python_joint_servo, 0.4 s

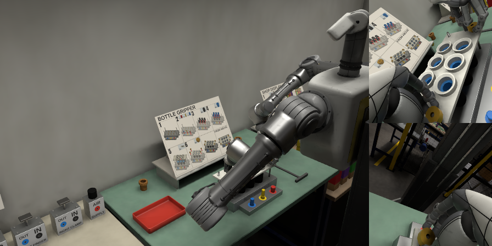R joints 70 48 -95 117 109 -63 -92, 398 -133 146, 0 0 -100, -95 30 0, 21, tips 15 31 134, 26 69 136, 7 66 134, -11 43 66. L joints 15 49 -64 137 8 -67 44, 401 124 148, 0 1 -100, -79 61 0, 21, tips 15 -31 134, 26 -68 136, 6 -68 135, -11 -44 66. Torso joints 913. Base. Camera -432 1122 1016, 69 -59 -42, -66 -75 -1
right.servo_j([1.225, 0.832, -1.665, 2.037, 1.901, -1.093, -1.607])
right.gripper.move(0.021)
right.move_thumb(0.015, 0.031, 0.134)
right.move_index(0.026, 0.069, 0.136)
right.move_middle(0.007, 0.066, 0.134)
right.move_ring(-0.011, 0.043, 0.066)
left.servo_j([0.262, 0.860, -1.118, 2.398, 0.136, -1.176, 0.772])
left.gripper.move(0.021)
left.move_thumb(0.015, -0.031, 0.134)
left.move_index(0.026, -0.068, 0.136)
left.move_middle(0.006, -0.068, 0.135)
left.move_ring(-0.011, -0.044, 0.066)
torso.move(0.913)
base.move(0.000, 0.000, 0.000)

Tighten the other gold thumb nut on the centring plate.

right.servo_j([1.165, 0.974, -1.672, 2.145, 1.781, -0.787, -1.189])
right.gripper.move(0.006)
right.move_thumb(0.017, 0.050, 0.129)
right.move_index(0.024, 0.059, 0.132)
right.move_middle(0.007, 0.061, 0.132)
right.move_ring(-0.011, 0.044, 0.062)
left.servo_j([0.724, 1.080, -1.413, 2.328, 0.884, -0.686, -0.043])
left.gripper.move(0.006)
left.move_thumb(0.017, -0.048, 0.129)
left.move_index(0.025, -0.059, 0.133)
left.move_middle(0.006, -0.061, 0.133)
left.move_ring(-0.011, -0.045, 0.062)
